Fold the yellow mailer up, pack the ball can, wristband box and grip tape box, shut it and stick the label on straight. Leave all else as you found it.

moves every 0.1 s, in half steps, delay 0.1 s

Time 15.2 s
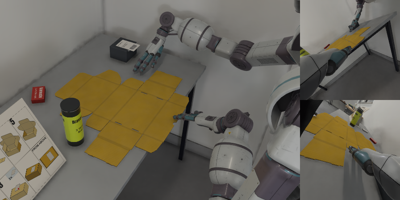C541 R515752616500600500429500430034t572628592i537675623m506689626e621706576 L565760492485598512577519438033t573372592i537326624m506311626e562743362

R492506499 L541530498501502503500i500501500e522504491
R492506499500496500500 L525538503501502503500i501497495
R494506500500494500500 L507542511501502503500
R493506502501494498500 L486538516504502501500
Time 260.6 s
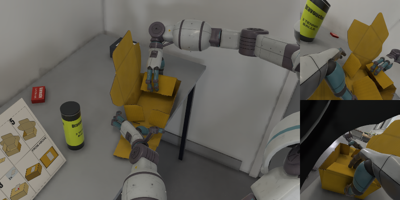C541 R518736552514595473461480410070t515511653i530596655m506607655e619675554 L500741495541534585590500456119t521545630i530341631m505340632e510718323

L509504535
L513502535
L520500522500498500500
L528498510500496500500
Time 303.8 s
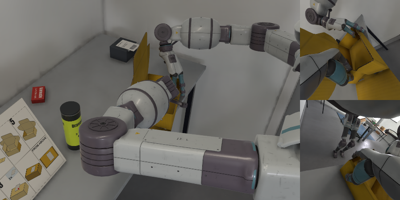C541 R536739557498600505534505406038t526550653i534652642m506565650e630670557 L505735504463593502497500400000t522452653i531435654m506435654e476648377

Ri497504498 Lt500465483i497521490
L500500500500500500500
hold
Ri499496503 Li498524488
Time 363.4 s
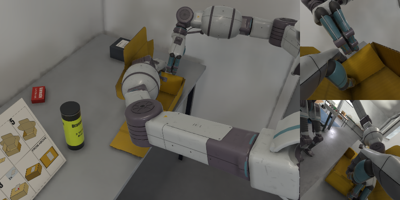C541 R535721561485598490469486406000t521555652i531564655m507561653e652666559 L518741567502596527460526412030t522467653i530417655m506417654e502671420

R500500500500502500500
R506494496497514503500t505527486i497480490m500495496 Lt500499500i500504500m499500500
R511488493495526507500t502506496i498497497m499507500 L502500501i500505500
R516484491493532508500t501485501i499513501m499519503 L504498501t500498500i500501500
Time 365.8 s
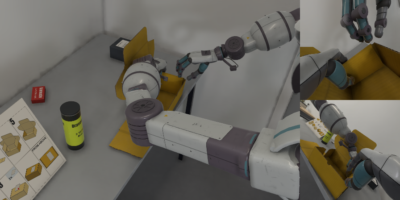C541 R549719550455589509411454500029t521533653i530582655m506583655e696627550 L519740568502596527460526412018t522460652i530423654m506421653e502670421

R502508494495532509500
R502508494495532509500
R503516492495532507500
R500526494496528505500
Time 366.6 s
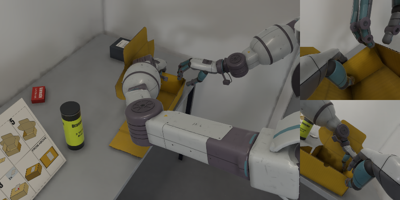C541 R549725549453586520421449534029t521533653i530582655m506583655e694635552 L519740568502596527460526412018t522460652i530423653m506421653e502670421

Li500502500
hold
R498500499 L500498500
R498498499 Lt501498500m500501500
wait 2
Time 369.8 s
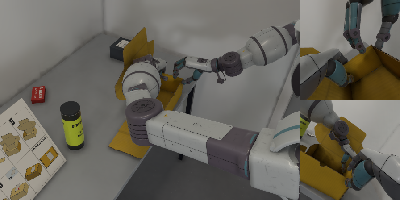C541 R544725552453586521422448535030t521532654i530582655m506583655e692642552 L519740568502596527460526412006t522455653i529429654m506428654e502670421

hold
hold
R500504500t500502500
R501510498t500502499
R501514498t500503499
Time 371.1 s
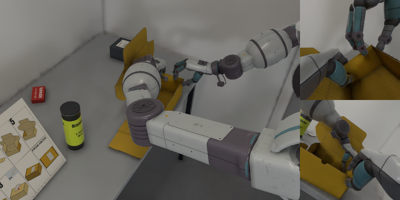C541 R545727552452585522422447534029t521534653i530582655m506585654e692644552 L519740568502596528460526412006t522455653i530429654m506428654e503670421

Rm500497501
R497522503
R497524503t500500501m500496502
hold
hold
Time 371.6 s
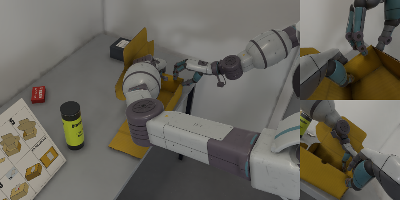C541 R545727552451584523423446533030t521533653i530582655m506585654e692645552 L519740568502596528460526412006t522454653i530429654m506428654e503671421

Rt500501500m500496502
hold
Rm501496501
Rt500502499
Rm501496501 Lt502492498i500506498
Lt501497499i500503499m500502499
Rm500495501 Lt500501500i500499500m500499500
hold
Li500499500m500499500
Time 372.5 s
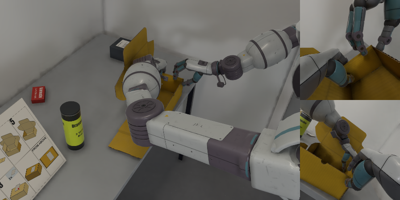C541 R545727552451584523423446533030t521532653i530582655m506584654e692645552 L519740568502596528460526412007t521455653i530428654m506427654e503671421

Rt500503499 Lt500501500i500499500m500499500
Lt500502500i500498500m500498500
Lt500507500i500494500m500495500
Li500494500m500495500
Lt500505500m500496500
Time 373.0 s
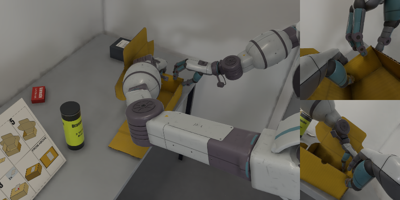C541 R545727552451584524423446533030t521533653i530582655m506584654e692645552 L519740567502596528460526412014t521459653i530425654m506424654e502670421

Rm500494501
Rt500503500 L497504503t500501500
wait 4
Rm500494500
hold
L496506505
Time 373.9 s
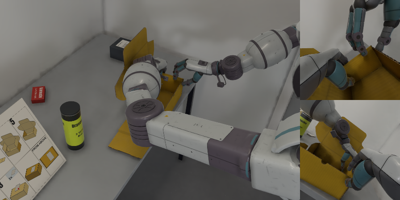C541 R545727552451584523423446533029t521533653i530582655m506584655e692645552 L519740567502596528460526412023t521463653i530420654m506420654e502670421

L494508506
hold
hold
L504476501t500501500i500499500m500499500
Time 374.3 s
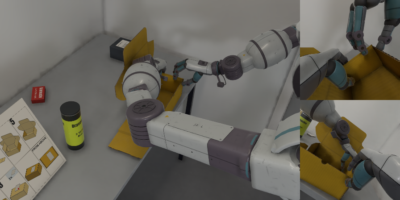C541 R544727552451584523423446533029t521533653i530582655m505583655e692645552 L519740568502596528460526412023t521464653i530420654m506420654e503671421

Rm501493500 L508446501t500504500i500496500m500496500e483476489
L504428501
L498434495498500499500
Rm500493499 L485444476495500502500
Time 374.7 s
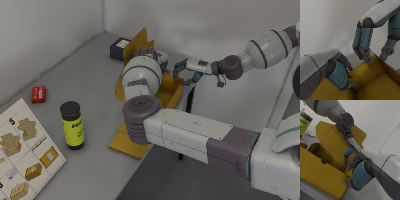C541 R545727552451584523423446533029t521533653i530582655m506584655e692645552 L520728567502596528460526412030t521467653i530417654m506417654e500667420

Rm500493499 L479464452492498504500
Rt500502500 L473480439492498505500e456454450
L471488434492498505500
L471494432490498505500
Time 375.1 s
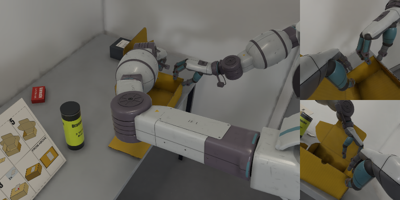C541 R544727552451584523423446533029t521533653i530582655m506583654e692645552 L516720556498597524461521410031t521467653i530416654m506416654e492656412

L471498432490498503500e466468447
L469500433490498503500
L469502433490498505500
L470504431490498505500e476474449
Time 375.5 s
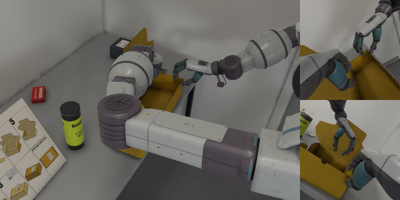C541 R544727552451584523423446533029t521533653i530582655m506584654e692645552 L510719540494598518462514409031t521467653i530416654m506416654e484649400

L470502431490498505500
Rm501492499 L469506433490498505500
R499526502 L471510434490498505500e482478451
L470512436490498505500
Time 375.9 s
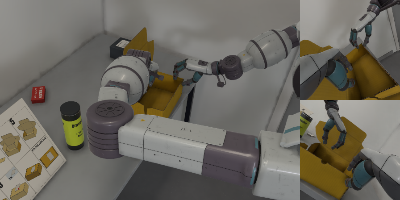C541 R544727552451584523423446533029t521533654i530582655m506584654e692645552 L504719525489599512463507407031t521467653i530416654m506416654e479644388

L469518440490498503500
L470538453492498504500e491502467
Rt500502499 L471554468493498502500
Rm500491499 L481568487496500501500
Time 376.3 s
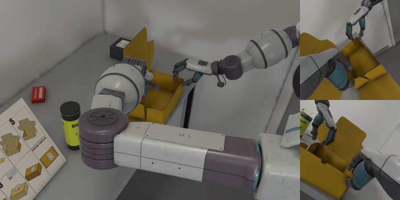C541 R545727552451584523423446533029t522533653i530582655m506584655e692645552 L497724512485599506464501407031t521467653i530416654m506416654e476642378

Rt500502499 L485570499e504532506
L492548505
hold
hold
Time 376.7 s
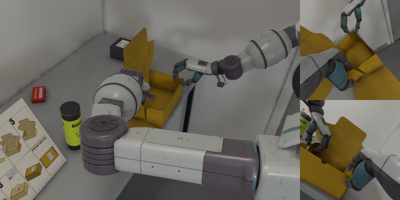C541 R544727552451584523423446533030t521533653i530582655m506583654e692645552 L495735511486599505464500407031t521467653i530416654m506416654e477648378

L499504502
Rt500503500m500491499
hold
R499524502 Lt500496500i500503500m500503500
R499522502 Lt500495500i500504500m500505500
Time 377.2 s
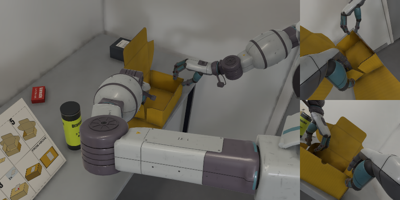C541 R544727552451584523423446533029t521533653i530582655m506584654e692645552 L495735511485599505464500407031t521467653i530416654m506416654e477648378

R497520501 Lt500495500i500504500m500505500
Rm500490499 Lt500496500i500505500m500505500
R499518502 Lt500497500i500505500m500505500
Rm501491499 Lt500497500i500505500m500505500
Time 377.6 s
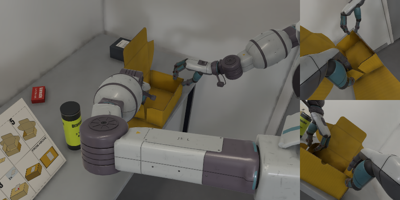C541 R544727552451584523423446533029t521533653i530582655m505583655e692645552 L495735511485599505464499407019t521462653i530422655m506422655e477648378

Rm501491498 Lt500497500i500505500m500505500
Lt500496500i500505500m500505500
Lt500496500i500505500m500505500
Lt500496500i500505500m500505500
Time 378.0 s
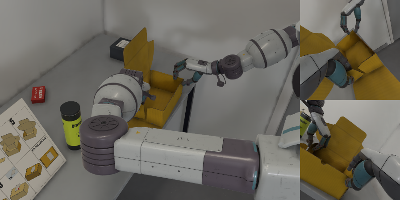C541 R544727552451584523423446534029t521533653i530582655m506583655e692644552 L495735511485599505464500407009t521458653i530428655m506429655e477648378

Lt500496500i500505500m500505500
Lt500496500i500505500m500505500
Lt500496500i500504500m500501500
Rt501504499m500492497 Lt501494498i500504498m500503498
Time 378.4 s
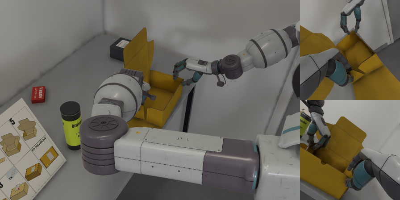C541 R544727552452584523423446534029t521533653i530582655m506583655e692644552 L495735511485599505464500407001t521454653i530433655m506433655e477648378

Lt502479492i499513494m500507496
Lt504467484i499521489m501512493
Lt505464482i499524488m501513493
Lm501514493
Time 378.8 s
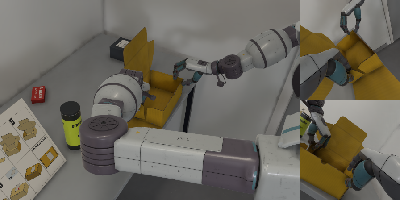C541 R544727552452585523422447534029t521533653i530582655m506584654e692645552 L495735511485599505464500407000t521452652i529435654m506434654e477648378

Lt505465483
hold
hold
Rm501490499 L502504501501500503500
L504506499502500507500
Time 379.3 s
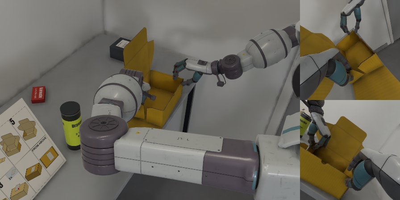C541 R544727552452585523422447534029t521533653i530582655m506584654e692644552 L495735511486599505464500407000t521451652i529435654m505434654e477648378

L507506498502500507500
Rt500503500 L506506500502500507500
L504506499504500508500
Rm500490498 L504506499504500508500
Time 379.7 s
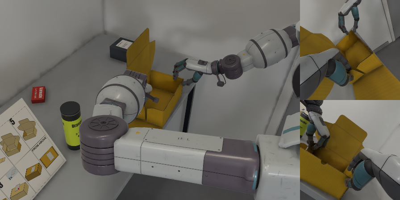C541 R544727552452584523422447534029t522533653i530582655m506583655e692644552 L496736511481598507464500407000t521452652i529435654m505435654e476647378

L504508499502500507500
L504506501502500507500
R499518502m500490497 L504506501
hold
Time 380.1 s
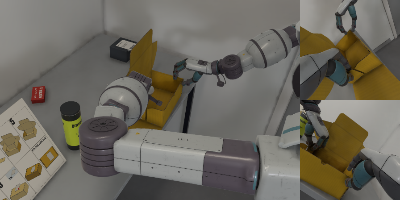C541 R544727552452584523422447534029t521533653i530582655m506583655e692644552 L497736511475596510464500407000t521452652i529435654m505435654e476648377

hold
hold
hold
R502524501
R502526501t501504499
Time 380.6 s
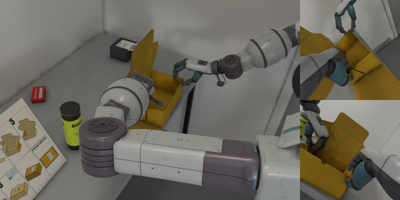C541 R544727552452585523422447533029t521533654i530582655m506583655e692644552 L497737511475596510464500407000t521452652i529435654m505435654e476648377

R502528501
R499530502
R499530502m501489498
R501532503m501488498
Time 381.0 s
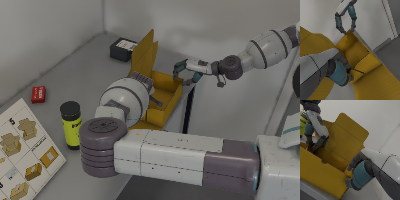C541 R544727552451584523423446533029t521534653i530582655m505584654e692645552 L497737511475596510464500407000t521452652i529435654m505435654e476648377

Rt501502500
R499532502 Lt504465483i499524488
Rm501487498
Rt500501500
R499534502m501486498
Rm500486498
hold
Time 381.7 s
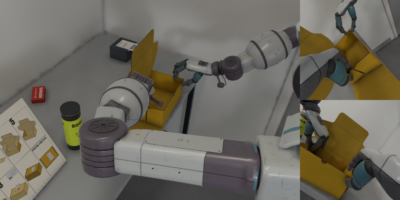C541 R545727552451584524423445533029t522534653i530582655m506585654e692645552 L498737510475596510464500407000t521452652i530435654m505435654e476648377

Rt500501500
hold
Rm501485498
Rt501501500 Lt502473489i499518492m502510495
Rm501485497 Lt501491497i499506498m501503499
Lt499500500i499500500m499500500
Lt500500499i498499500m499499500
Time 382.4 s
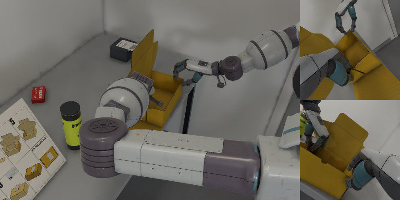C541 R545727552450583524423445533029t522533653i530582655m506584655e692645552 L498737510475596510464500407000t522453653i532434654m505434655e476648377

Lt500500499
Lt500500499i500499499m500499499
Rt500501499 Lt500502500i500497500m500497500
Rm500485496 Lt501506500i500492499m500490499
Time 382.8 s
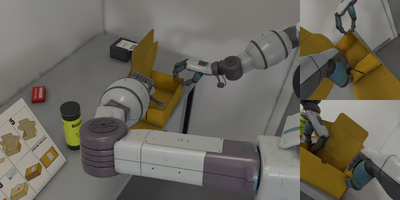C541 R544727552450583524423445533029t522533653i530582655m506584655e692645552 L498737510475596510464500407002t521455652i531433654m504433654e476648377

Lt501510500i499488500m501488500
Lt500511500i499487500m501488500
Lt500509501i500490501m501491501
Rt500502500m501485497 Lt500504501i500495501
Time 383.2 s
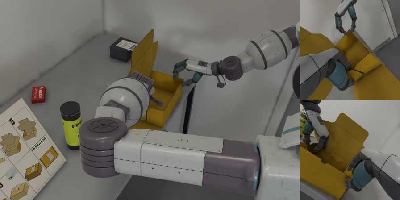C541 R544727552450583524423445533030t521532653i530582655m506583654e692645552 L498737510475596510464500407025t521465652i530420654m505420654e476648377

hold
hold
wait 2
Rm500484497 L497498503
L499472504e497476497
